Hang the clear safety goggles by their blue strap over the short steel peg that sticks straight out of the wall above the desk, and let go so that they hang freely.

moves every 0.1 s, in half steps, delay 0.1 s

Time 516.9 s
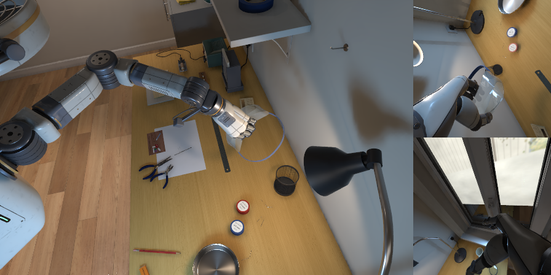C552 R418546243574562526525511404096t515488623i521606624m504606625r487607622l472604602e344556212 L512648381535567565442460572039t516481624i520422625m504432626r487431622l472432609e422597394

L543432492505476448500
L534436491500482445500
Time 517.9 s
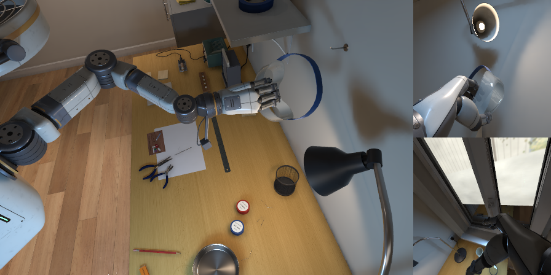C552 R418546243574562526526511404096t515488623i521606624m504606625r487607622l472604602e344556212 L530619377571535561431548554039t515482624i520422625m504432626r488431622l472432609e421597395

L530480500458510460500
L532484503459510465500
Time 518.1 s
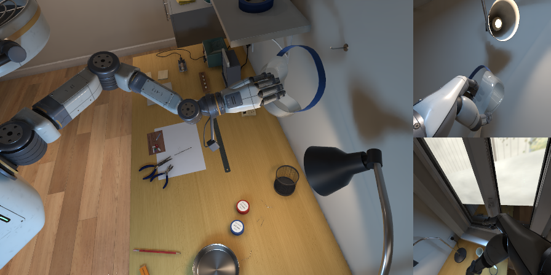C552 R418546243574562526526511404096t515488623i521606624m504606625r487607622l472604602e344556212 L534617376579531553442566547039t515482624i520423625m504432626r488431622l472432609e422598394

L533488505459508469500
L533492505464506473500
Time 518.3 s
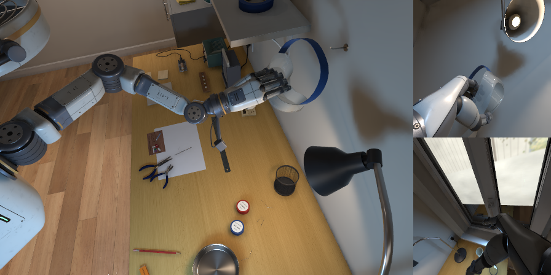C552 R418546243574562526526511404096t515488623i521606624m504606625r487607622l472604602e344556212 L537615376584528546452579538039t515482624i520423625m504432626r488431622l472432609e425599392

L529496504467504479500
L523498503476504485500
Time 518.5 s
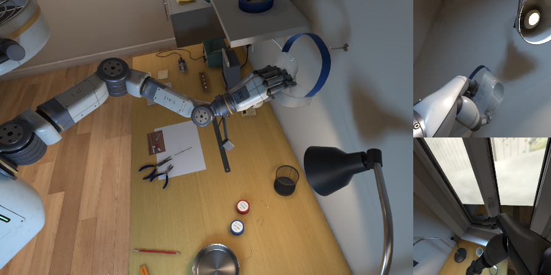C552 R418546243574562526525511404096t515488623i521606624m504606625r487607622l472604602e344556212 L541614377588526541461588528039t515482624i520423625m504432626r488431622l472432609e428600389

L515498504482502490500
L509498504
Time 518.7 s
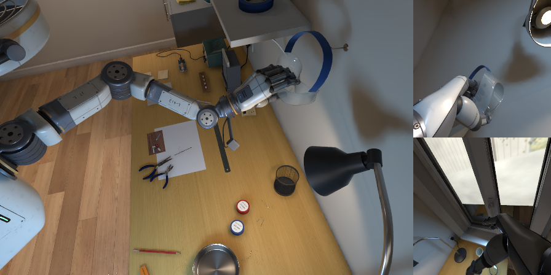C552 R418546243574562526525511404096t515488623i521606624m504606625r487607622l472604602e344556212 L543614377589525537466592521039t515482624i520423625m504432626r488431622l472432609e431602387

L503498499496500498500
L500500500
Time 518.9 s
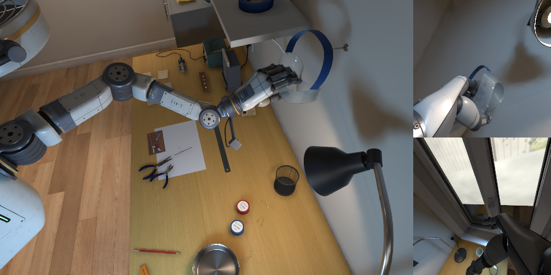C552 R418546243574562526525511404096t515488623i521606624m504606625r487607622l472604602e344556212 L544614377590525537467592519039t515482624i520423625m504432626r488431622l472432609e432602386

hold
hold
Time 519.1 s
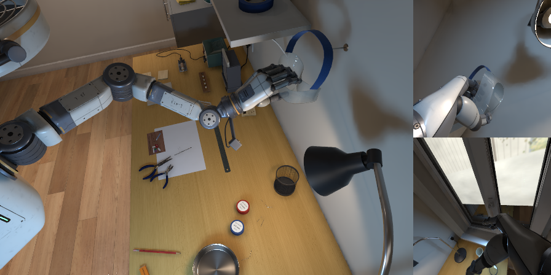C552 R418546243574562526526511404096t515488623i521606624m504606625r487607622l472604602e344556212 L544614377590525536467593518039t515482624i520423625m504432626r488431622l472432609e432602386

L508502501
L521506502
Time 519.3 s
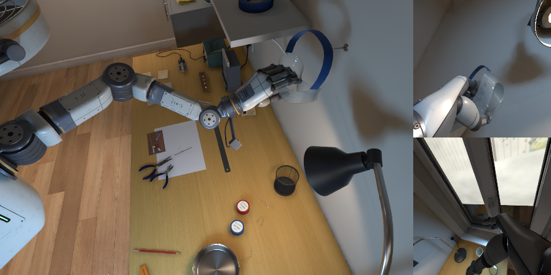C552 R418546243574562526526511404096t515488623i521606624m504606625r487607622l472604602e344556212 L544614377590525536467593518039t515482624i520423625m504432626r488431622l472432609e432602386

L529506504t500457484m501517493l499502499
L533506505503500499500
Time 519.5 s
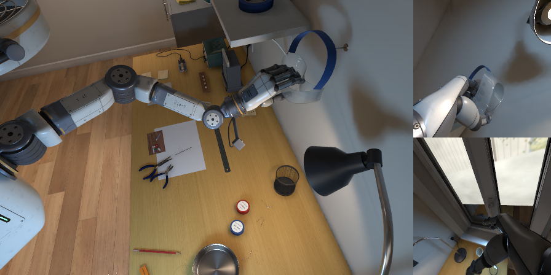C552 R418546243574562526526511404096t515488623i521606624m504606625r487607622l472604602e344556212 L547615378590525536467593518039t515482624i520423625m504432626r488431622l472432609e433603384

L535506504
L535508504501500498500
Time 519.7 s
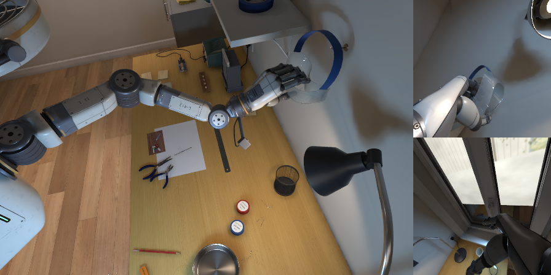C552 R418546243574562526525511404096t515488623i521606624m504606625r487607622l472604602e344556212 L551615378590524537467593519039t515482624i520423625m505432626r488431622l472432609e436604381

L531516505i501523495
L523522503
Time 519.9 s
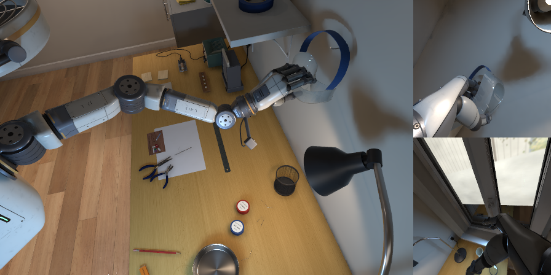C552 R418546243574562526525511404096t515488623i521606624m504606625r487607622l472604602e344556212 L555616379590523537468593519039t515482624i520423625m505432626r488431622l472432609e439606377

L513524501
L504522502
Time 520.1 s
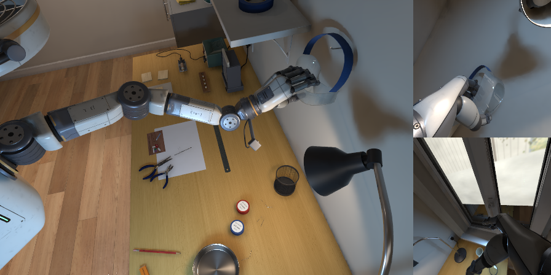C552 R418546243574562526525511404096t515488623i521606624m504606625r487607622l472604602e344556212 L557619379590523537468593519039t515482624i520423625m505432626r488431622l472431609e441608373

L499518502
L499512502
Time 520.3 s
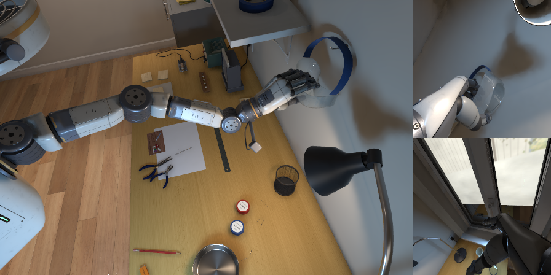C552 R418546243574562526525511404096t515488623i521606624m504606625r487607622l472604602e344556212 L557621379590523537468593519039t515482624i520423625m505432626r488431622l472431609e442610371

hold
hold
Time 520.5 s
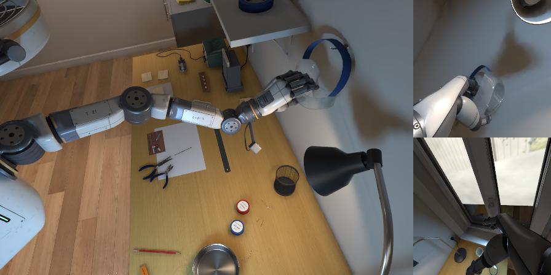C552 R418546243574562526526511404096t515488623i521606624m504606625r487607622l472604602e344556212 L557622379590523537468593520039t515482624i520423625m505432626r488431622l472431609e442611371

Lt499466490i501518497m500513495r500505499l500502500
Lt499488498i501506499m500505498r500502500l500501500
Lt500501500i500499500m500499500r500499500l500499500
Lt500503500i500497500m500497500r500497500l500497500
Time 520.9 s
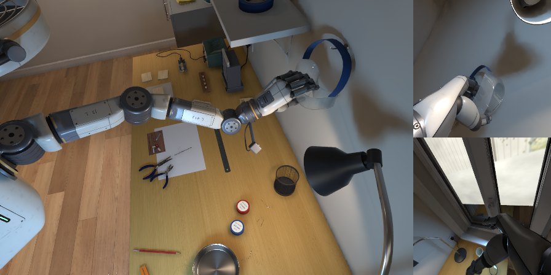C552 R418546243574562526526511404096t515488623i521606624m504606625r487607622l472604602e344556212 L557622379590523537468593519040t515483624i521423626m505432626r488430622l472431609e443611371

Lt500504500i500495500m500495500r500495500l500495500
Lt500514499i500483499m500482499r500482499l499480500
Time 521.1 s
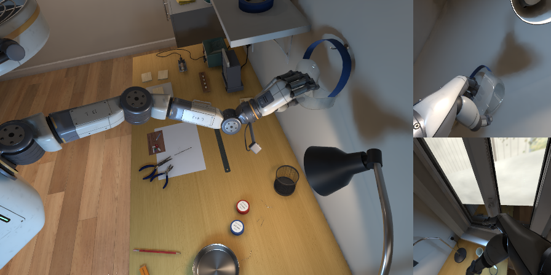C552 R418546243574562526526511404096t515488623i521606624m504606625r487607622l472604602e344556212 L557622379590523537468593519044t515485624i520421626m505431626r488429622l472430609e442611371

Lt500523499i500476499m500472499r500479501l498473497
Lt500518500i500483500r500481500l500478496
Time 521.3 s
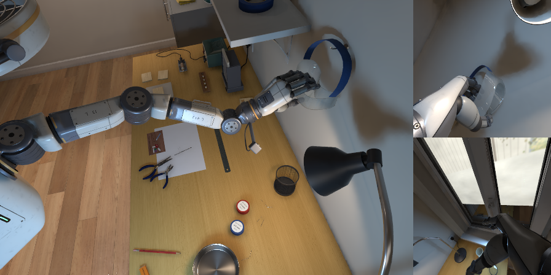C552 R418546243574562526526511404096t515488623i521606624m504606625r487607622l472604602e344556212 L557622379590523537468593519054t515489624i521415626m505425626r488423622l472423610e442611371

Lt500509500i500496500m499487500r500487500
Lt500500501r500493499
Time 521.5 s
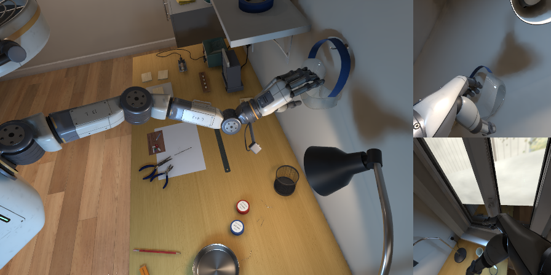C552 R418546243574562526526511404096t515488623i521606624m504606625r487607622l472604602e344556212 L557622379590523537468593520089t515505624i521397625m505405625r488408623l471404607e442611371

L498500499t500498500
L488500497
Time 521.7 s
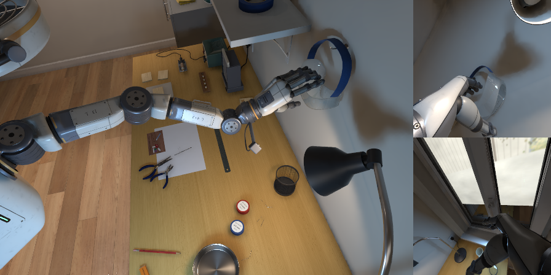C552 R418546243574562526526511404096t515488623i521606624m504606625r487607622l472604602e344556212 L557622379590523537468593520090t515506624i520401626m504401625r488402622l472401605e442611371

L474500495i501500500
L453498493
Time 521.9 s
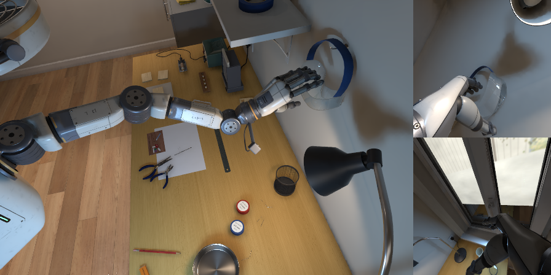C552 R418546243574562526526511404096t515488623i521606624m504606625r487607622l472604602e344556212 L556622379590523537468593519089t515505624i520401626m504401626r488401622l472401605e442610372

L437498490
L420498488
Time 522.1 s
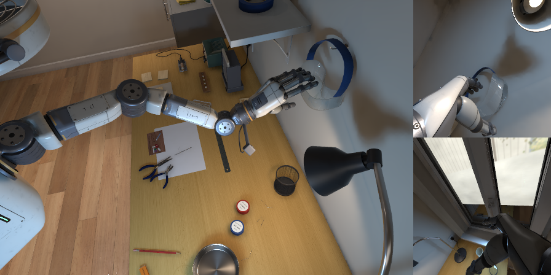C552 R418546243574562526526511404096t515488623i521606624m504606625r487607622l472604602e344556212 L551622378590523537468593519089t515505624i521401626m504401626r488401622l472401605e438608378

L409498485
L415498485
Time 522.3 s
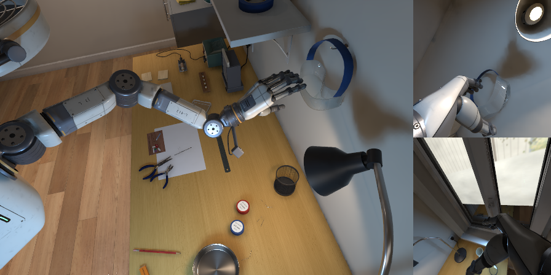C552 R418546243574562527526511404096t515488623i521606624m504606625r487607622l472604602e344556212 L543622377590523537468593519089t515505624i521401626m504401626r488401622l472401605e433605384

L430498490
L451500492
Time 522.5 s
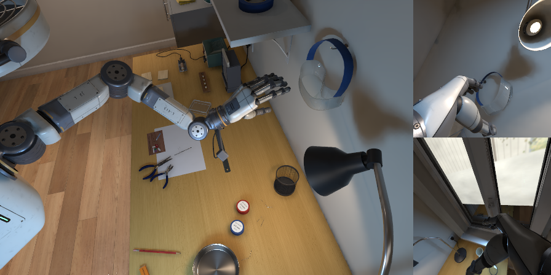C552 R418546243574562527526511404096t515488623i521606624m504606625r487607622l472604602e344556212 L533622375590524537468593519089t515505624i521401626m504401626r488401622l472401605e428601389

L466502494
L484502497
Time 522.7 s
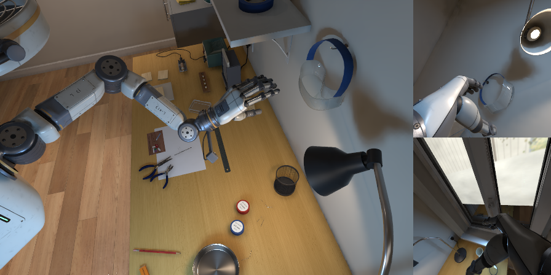C552 R418546243574562527526511404096t515488623i521606624m504606625r487607622l472604602e344556212 L527622374590524537468593519089t515505624i521401626m504401626r488401622l472401605e425599392

L496500500
hold
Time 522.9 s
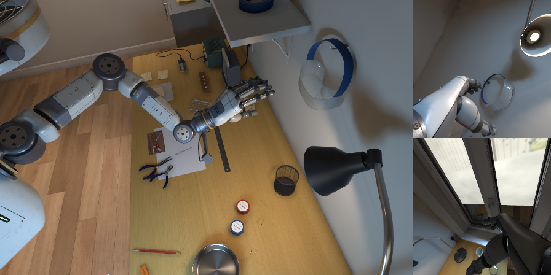C552 R418546243574562526526511404096t515488623i521606624m504606625r487607622l472604602e344556212 L525622374590524537468593519089t515505624i521401626m504401626r488401622l472401605e424598393

hold
hold
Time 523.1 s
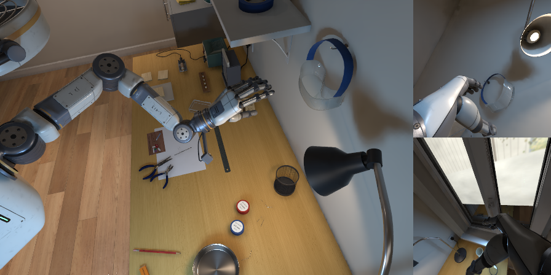C552 R418546243574562526526511404096t515488623i521606624m504606625r487607622l472604602e344556212 L525622374590524537468593519089t515505624i521401626m504401626r488401622l472401605e424598393

hold
hold
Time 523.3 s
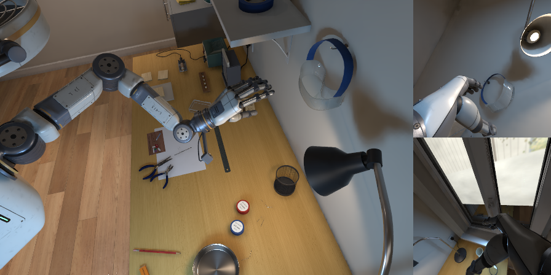C552 R418546243574562526526511404096t515488623i521606624m504606625r487607622l472604602e344556212 L525622374590524537468593519089t515505624i521401626m504401626r488401622l472401605e424598393

hold
hold
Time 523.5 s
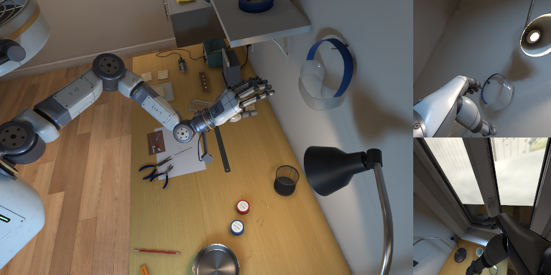C552 R418546243574562526526511404096t515488623i521606624m504606625r487607622l472604602e344556212 L525622374590524537468593519089t515505624i521401626m504401626r488401622l472401605e424598393

hold
hold
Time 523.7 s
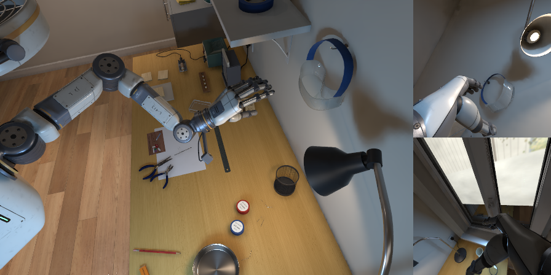C552 R418546243574562526526511404096t515488623i521606624m504606625r487607622l472604602e344556212 L525622374590524537468593519089t515505624i521401626m504401626r488401622l472401605e424598393

done
